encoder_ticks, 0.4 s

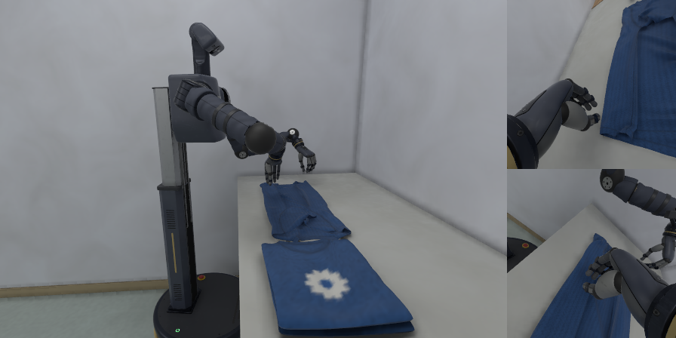R joints 64 34 -95 115 77 -48 -25, 338 8 105, -1 -1 -100, -21 98 0, 13, tips 15 33 125, 21 61 125, 4 61 126, -12 61 122, -27 64 109. L joints 14 22 6 95 52 -83 -46, 531 282 98, 4 -5 -100, -69 72 -7, 13, tips 15 -33 125, 21 -61 125, 4 -61 125, -13 -61 122, -27 -63 110. Torso joints 802. Base. Camera 378 -1178 447, -9 97 -23, 100 9 -2
2771,2432,968,3351,2921,1505,1764,13,15,33,125,21,61,125,4,61,126,-12,61,122,-27,64,109,2212,2300,2111,3126,2634,1106,1529,13,15,-33,125,21,-61,125,4,-61,125,-13,-61,122,-27,-63,110,802,0,0,2048

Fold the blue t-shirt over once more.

2754,2301,976,3310,2821,1482,1905,13,15,33,125,21,61,125,4,61,126,-12,61,122,-27,63,109,2234,2320,2108,3096,2687,1079,1468,14,15,-33,125,21,-61,126,4,-61,126,-13,-62,122,-27,-63,110,802,0,0,2048
